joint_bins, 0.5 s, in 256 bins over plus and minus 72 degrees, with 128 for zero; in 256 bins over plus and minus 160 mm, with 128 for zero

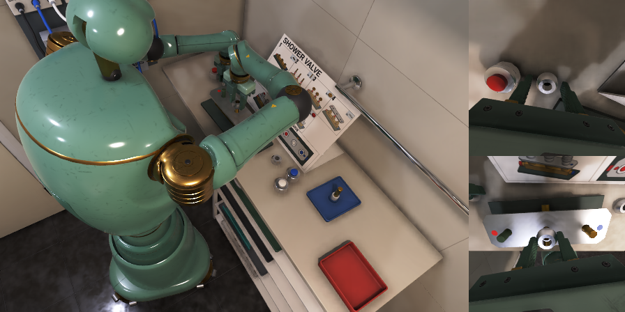R joints 98 8 -104 85 -115 91 -131, 476 8 926, 0 0 -100, 0 -100 0, 39. L joints 66 17 -59 52 87 -105 62, 600 190 815, 0 0 -100, 0 -100 0, 56. Torso joints 324. Base. Camera -110 -510 1762, 42 36 -84, 71 -70 6

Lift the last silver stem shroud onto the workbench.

134 138 129 140 130 131 128 67 128 128 128 128 128 128 128 129 128 128 128 128
